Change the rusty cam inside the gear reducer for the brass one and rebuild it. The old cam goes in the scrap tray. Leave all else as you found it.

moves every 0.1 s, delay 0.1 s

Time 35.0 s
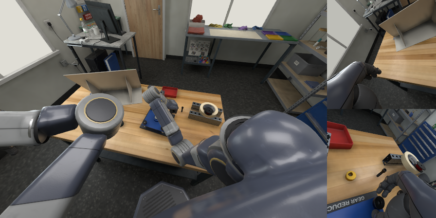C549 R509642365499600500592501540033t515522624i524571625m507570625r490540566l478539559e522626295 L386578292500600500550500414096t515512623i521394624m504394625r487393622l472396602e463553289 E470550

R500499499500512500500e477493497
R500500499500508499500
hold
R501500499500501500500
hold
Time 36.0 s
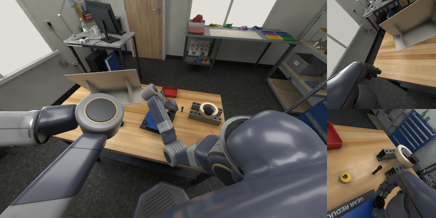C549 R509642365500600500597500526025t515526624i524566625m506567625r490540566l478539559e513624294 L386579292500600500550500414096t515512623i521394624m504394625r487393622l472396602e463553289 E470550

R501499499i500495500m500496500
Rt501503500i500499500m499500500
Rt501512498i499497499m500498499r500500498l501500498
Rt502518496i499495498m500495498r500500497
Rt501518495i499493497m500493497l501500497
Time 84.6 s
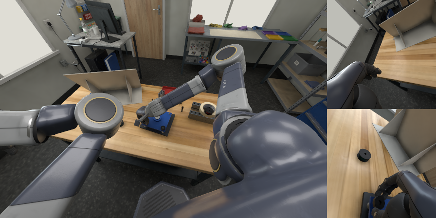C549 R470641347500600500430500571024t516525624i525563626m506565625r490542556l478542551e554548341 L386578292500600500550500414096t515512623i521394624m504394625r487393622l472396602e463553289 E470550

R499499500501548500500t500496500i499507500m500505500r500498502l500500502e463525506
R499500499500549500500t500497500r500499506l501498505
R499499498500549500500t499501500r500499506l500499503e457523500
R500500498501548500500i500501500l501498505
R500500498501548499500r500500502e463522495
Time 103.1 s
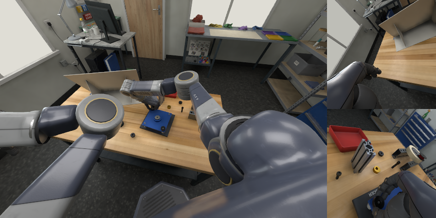C549 R481643375500600501596500527021t515527624i524563625m506564625r490540560l479540554e523569340 L386579291500600500550500414096t515512623i521394624m504394625r487393622l472396602e463554289 E470550

R500499499500462499500r500501498l500501498
R500499500500451499500e532484505
R500499500500446500500e537480504
R500499500500445500500t499511497i499494498m500495498r499501498l500501499
R500499499500445500500t499513497m500494498e545484498
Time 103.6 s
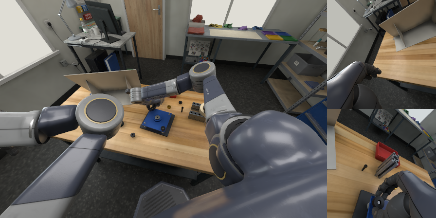C549 R481642375500600501545499589021t516527624i523563625m506563625r491541558l479541552e538561343 L386579291500600500550500414096t515512623i521394624m504394625r487393622l472396602e463553289 E470550

R500499499500445500500t499514496i499493498l500501499e545482494
R500500499500447500500t499515496m500493498r500502499e540483492
R500500499500449500500e533482491
R500500499499455500500m500493497
R500500499499468501500e506482496
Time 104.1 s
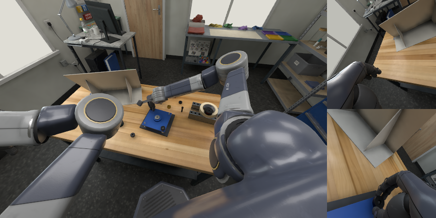C549 R480642375501600501449500586021t515528624i524563625m506564625r490543556l478542551e559551340 L386578292500600500550500414096t515512623i521394624m504394625r487393622l472396602e463553289 E470550

R500500499500479501500
R501500499500484500500
R501500499500485500500
R500500500500485500500e500501500
R500500500500484500500
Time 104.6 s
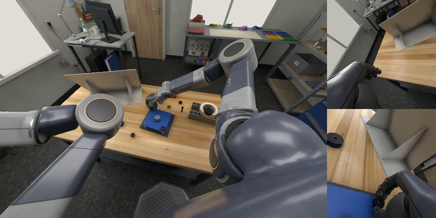C549 R481642375500600501420500560021t515528624i524563625m506564625r490543556l478542551e559542338 L386579291500600500550500414096t515512623i521394624m504394625r487393622l472396602e463553289 E470550

R500500499500482500500e527544497
R500500499500478500500e529561493 Le499501500
R499499499500474500500e520564491
R499499499500473500500e507557491
R499499499500470500500e492551494
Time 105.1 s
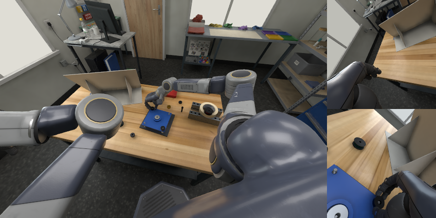C549 R480642375500600500403500524021t515528624i524563625m507564625r490543556l478542551e570565335 L386578292500600500550500414096t515512623i521394624m504394625r487393622l472396602e462554289 E470550

R499499500500461500500e475545499
R500500499500452500500
R500500499500447499500
R500500499501446499500
R500500499501448500500
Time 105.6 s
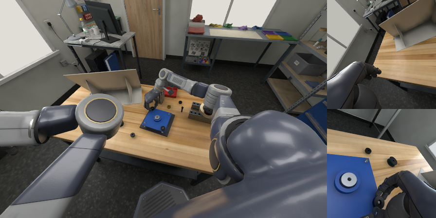C549 R480642375500600500417500445021t515528624i524563625m507563625r490543556l478542551e556582337 L386578292500600500550500414096t515512623i521394624m504394625r487393622l472396602e463554289 E470550

R500499499500451499500
R499499499500465499500
R499499498501484499500
hold
hold
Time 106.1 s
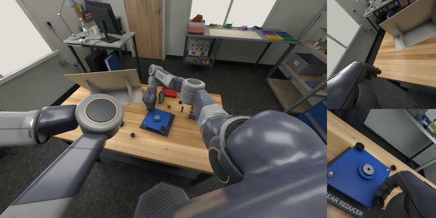C549 R481642374499600500464499407021t515527624i524563625m507563625r490543556l478542551e530577340 L386578291500600500550500414096t515512623i521394624m504394625r487393622l472396602e463554289 E470550

Rt499514496
R499499499500501499500t499507498i500497499m500497499
R499499499500504499500t500499500i500501500m500501500
R500499499501513500500t500498500i500502500m500502500e519501502
R500500499501523500500t500498500i500503500m500503500
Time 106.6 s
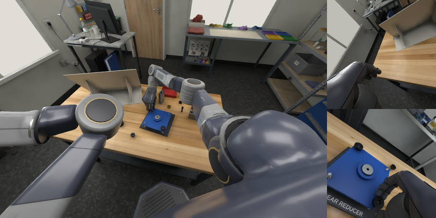C549 R480642374500600500459500409023t516526624i524564625m507564625r490543556l478542551e529577340 L386578291500600500550500414096t515512623i521394624m504394625r487393622l472396602e463554289 E470550

R501500498500537500500t500497500i500503500m500504500
R501499498500548501500t500497500i500503500m500504500e562514491
R501498499501553501500t500497500
R500499499501554501500t500499500i500503500m500502500r500499502l500499501e554508483
R499499499500549501500r500498506l501498505
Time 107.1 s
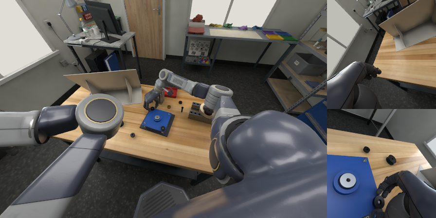C549 R480642375501600501406501466032t515522624i524568625m507569625r490543556l478542551e557582336 L386579291500600500550500414096t515512623i521394624m504394625r487393622l472396602e463554289 E470550

R499499499500542501500t500501500m500501500r500498504l500498504
R499499499501538501500r500497504l501498504e521489494
R500499499501536501500r500498504l501498503e514488497
R500499499500535500500
R500499499500534500500l500500502e501499500
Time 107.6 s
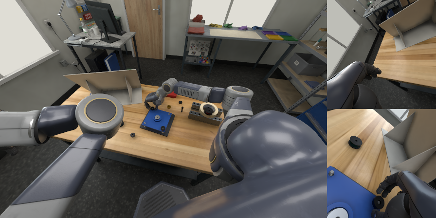C549 R480642375500600501409500541033t515523624i524570625m507570625r490539563l479538557e573579331 L386579292500600500550500414096t515512623i521394624m504394625r487393622l472396602e463554289 E470550

R500499498500534500500r500500502
R500499499500537500500r500501501
R499499500501539500500r500501501l500501501
R500499500501543500500r500501501e474516506
R500499500500550500500
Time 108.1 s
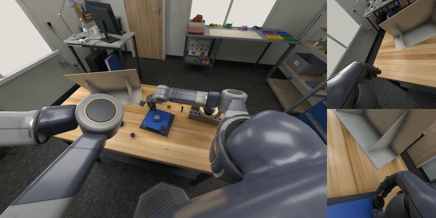C549 R480642375500600500455500590033t515523624i524570625m507570625r490540565l479539559e570583331 L386578292500600500550500414096t515512623i521394624m504394625r487393622l472396602e463554289 E470550

R500499500500556500500e452515510
R500500499500558500500
R501500499500557499500e442508506
R501500498500557499500
R501499497500557499500e443502499
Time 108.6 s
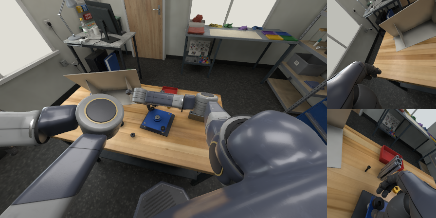C549 R481642376499600501555500584033t515523624i524570625m507570625r490540566l478539559e546591335 L386579292500600500550500414096t515512623i521394624m504394625r487393622l472396602e463554289 E470550

R501500496499557499500
R500500497499544499500
R500500496499521500500
R501499498500505500500
hold
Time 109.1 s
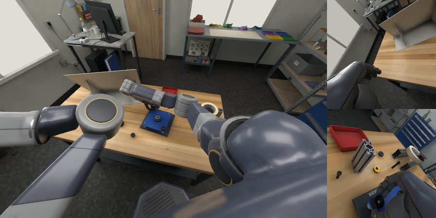C549 R481642375500600500597500526033t515523624i524570625m507570625r490540566l478539559e525591333 L386579291500600500550500414096t515512623i521394624m504394625r487393622l472396602e463554289 E470550

hold
hold
Rt500504500i500496500m500496500
Rt500505500i500495500
Ri500495500m500495500
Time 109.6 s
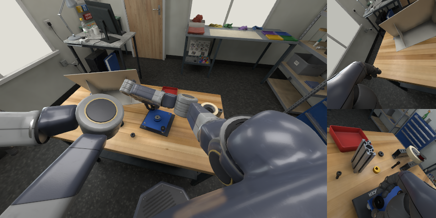C549 R481642375500600500596500526029t515525624i524568625m507568625r490540566l478539559e524591333 L386579291500600500550500414096t515512623i521394624m504394625r487393622l472396602e463554289 E470550

Rt500504500i500495500m500495500
Rt500499500i500495500m500495500
Rt499500500i500499500m499500500
Rt500507498i499497499m499498499r500500499
Rt501515496i499495498m500495498r500500497l501500497
R500499499500497500500t502519495i498492498m500493497
R501499499500481500500m500493497r500500497e515499504
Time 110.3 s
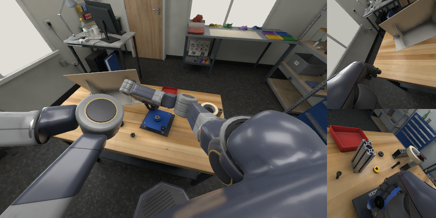C549 R481642375500600500596500526022t515527624i524563625m506564625r490540565l479539559e524591333 L386579291500600500550500414096t515512623i521394624m504394625r487393622l472396602e463554289 E470550

R501499500500462500500m500492497r500500497l501500498
R501499500500451500500i499491497l501500498
R500499500500448500500r500500497l500500498e547497503
R500499500500446500500t501517495l500500498
R500500500500446500500r500501497l500500498e552491497
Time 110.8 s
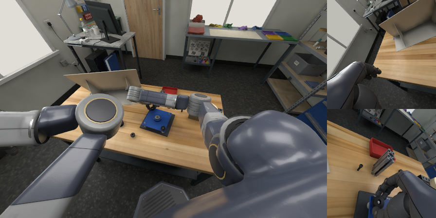C549 R481642375500600500557500582020t516528624i524563625m507563625r490540560l479539555e542591335 L386578292500600500550500414096t515512623i521394624m504394625r487393622l472396602e463554289 E470550

R500500499500446500500
R500499499500446500500l500501498e548487491
R499500499500449500500t500517495r499501498
R499500499500451500500e530474497
R500500498499457501500
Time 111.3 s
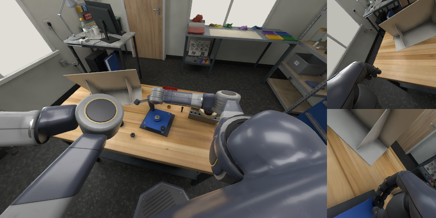C549 R480642375501600501461500592020t516528624i524563625m507563625r490541557l479540552e567585332 L386578292500600500550500414096t515512623i521394624m504394625r487393622l472396602e463554289 E470550

R500500499499464501500r500502499l500501499e511479501
R500500499499468501500
R500500499500468500500
R499500499500468500500
R499500499500467500500
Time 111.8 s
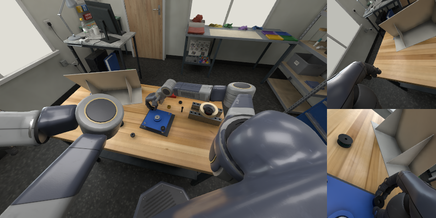C549 R481642375500600501410500545020t515528624i524563625m507564625r490543556l478541551e574576332 L386579292500600500550500414096t515512623i521394624m504394625r487393622l472396602e463554289 E470550

R499500499499466500500
R499499499499459500500e471522505
R499500499500451500500
R500500498500447500500
R500500498500446499500
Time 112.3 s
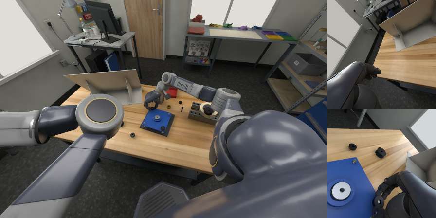C549 R480642375500600501404500473020t515528624i524563625m507564625r490543556l478541551e562584334 L386579292500600500550500414096t515512623i521394624m504394625r487393622l472396602e463554289 E470550

R500500499499448499500
R500500498499451499500
R500499498500465499500
R500499498500484499500
hold
